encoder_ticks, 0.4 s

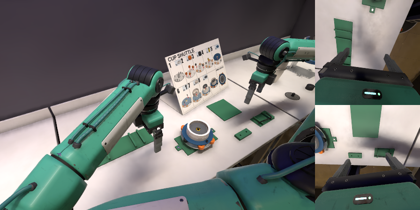R joints 78 48 -76 132 -92 99 67, 419 -175 1022, 0 0 -100, 26 -97 0, 110. L joints 74 74 -69 131 90 -97 -31, 422 334 1031, 0 0 -100, -100 -4 0, 109. Torso joints 665. Base. Camera 80 485 1471, 68 -36 -64, -47 -88 0
2939,2596,1186,3545,998,3177,2814,110,2889,2884,1263,3535,3072,946,1694,109,665,0,0,2048

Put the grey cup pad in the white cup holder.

done
